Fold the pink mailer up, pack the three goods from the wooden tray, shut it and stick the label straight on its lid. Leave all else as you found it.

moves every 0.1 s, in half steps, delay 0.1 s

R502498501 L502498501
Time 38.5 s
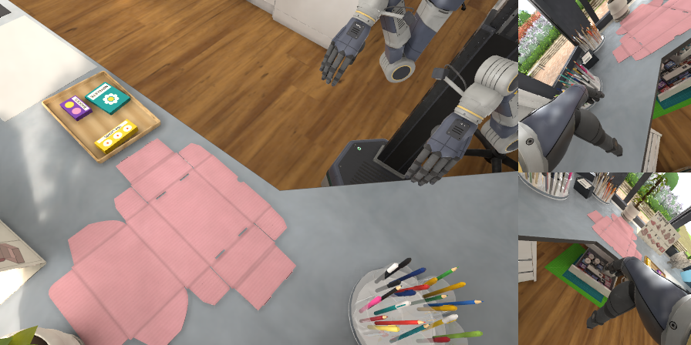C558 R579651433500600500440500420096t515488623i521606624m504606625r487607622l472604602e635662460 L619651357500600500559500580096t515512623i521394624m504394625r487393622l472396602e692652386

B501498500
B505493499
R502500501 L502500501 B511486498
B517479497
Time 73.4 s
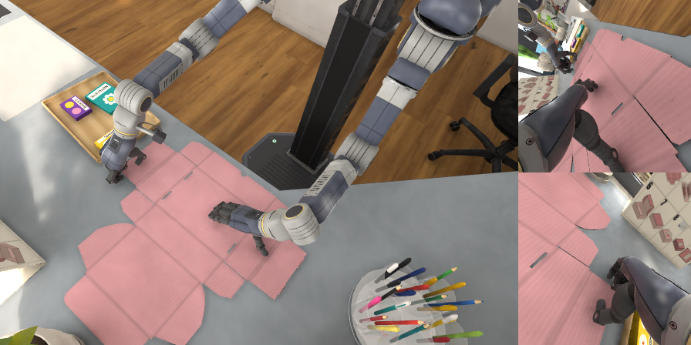C558 R431699365507599510439512422028t516517607i516577607m506544574r490540566l479539560e474651453 L510701323478595479574502433096t515537605i521370607m505370608r487369605l470376584e586666370

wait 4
Lt501498501
hold
hold
R501500502 L504508505i503503502
R501504502 L504504505
R501506502 Lt501499500
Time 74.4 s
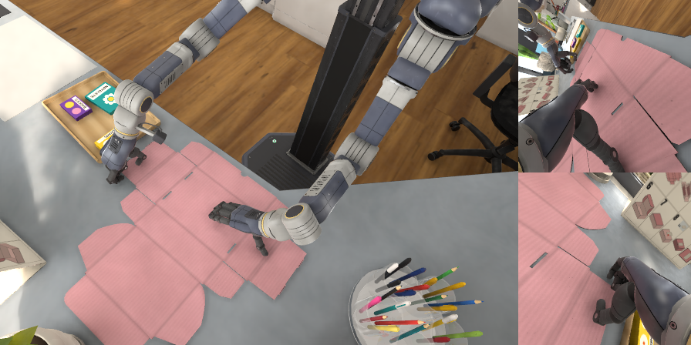C558 R431700365507599509439512422028t516517607i516577607m506544574r490540566l479539560e475651453 L510701323479596479574502433096t514536605i521371607m505370608r487369605l470376584e586666370

R503504500
R503502500
L504502505
R501502502 Lt502500500
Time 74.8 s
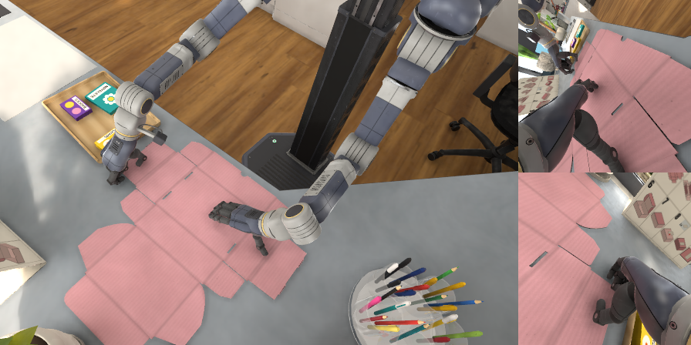C558 R432700365507599510439512422028t516517607i516577607m506544574r490540566l479539560e475652453 L510701323479596479574502433096t514536606i521371608m505370608r487369605l470376584e586666370

L503504503
R504502505 Lt502501499i503502501
R508502509
R511502512i500500501 L505504503
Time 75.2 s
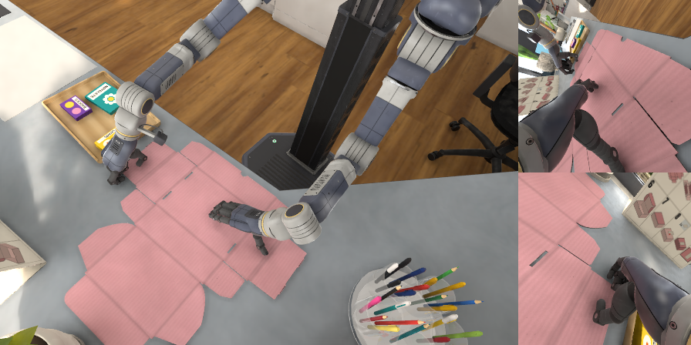C558 R432700366507599509439512422028t516517607i516577607m506544574r490540566l479539560e475652454 L510701323479596479574502432096t515536605i522371607m505370608r487369605l470376584e586666370

R510502515 L508504506t501501499i502502501
R513500518 L509504511i502501501
R514502519 L512504514i501501501
R514502519 L515506517
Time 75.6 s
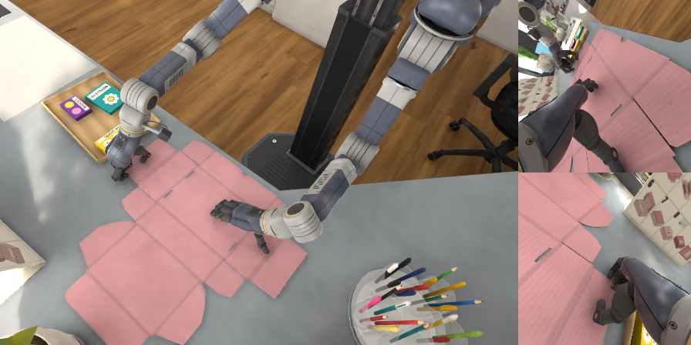C558 R435700369507599509439511422029t516517607i516577607m506544574r490540566l479539560e477655457 L512701325479596479574502432096t515537605i522371607m505370608r487369605l470376584e587667371

R518500524 L517506520
R521500527 L518508524
R522500528 L521508527
R524500527 L521508527
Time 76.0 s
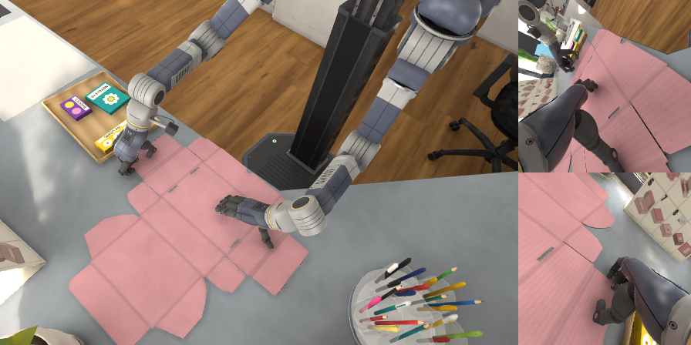C558 R438700374507599509439512422029t516517607i516577608m506544574r490540566l479539560e480658462 L515701329478595479574502432096t514537605i521370606m505370608r487369605l470376584e590669375

R521500527 L521510524
R518500524 L518510521t503500500i502502502
R515500517 L516510518
R509500511 L511510512
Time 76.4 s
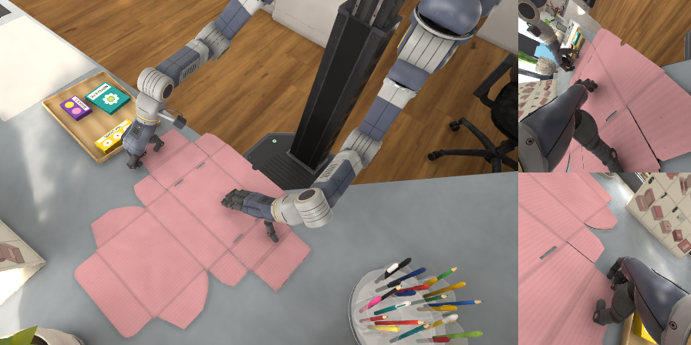C558 R442700379507599509439512422029t516517607i516577608m506544574r490540566l479539560e484662466 L518701333478595479574502432096t513537605i520369606m504369608r487369605l470376584e593671379

L507510508t504500500i503503503
hold
Lt505501500i504504503m499500500
hold
Ri500499500 L505510506t506500500
R504498505 L509508508i504505503
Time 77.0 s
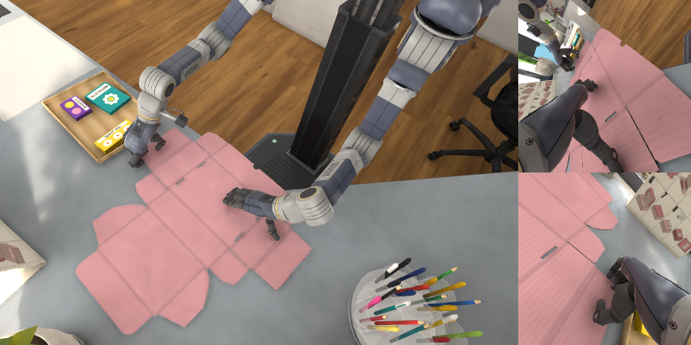C558 R443700380507599509439512422029t516517607i516577608m506544574r490540566l479539560e484662466 L519701334479595479573502432096t514537605i520369606m504370608r487369605l470376584e593671380

R505498506 L512508511
R507498508 L515508514i504505503
R509498508 L517508517i504504503
R511498509 L520508520
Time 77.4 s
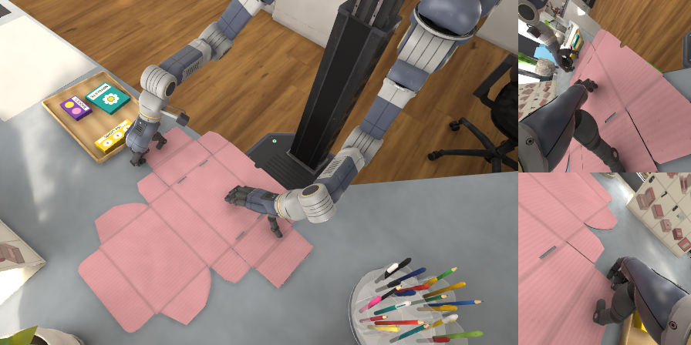C558 R444700381507599509439512422028t516517607i516577608m506544574r490540566l479539560e486663467 L521701336478595479574502432096t516537605i521370607m503370608r487369605l470376584e595672382

R511500509 L519510518t503500500i504504503
R507500508 L516510515t502500500
R504498505 L512508511
R504496502 Lt502500500i504504503
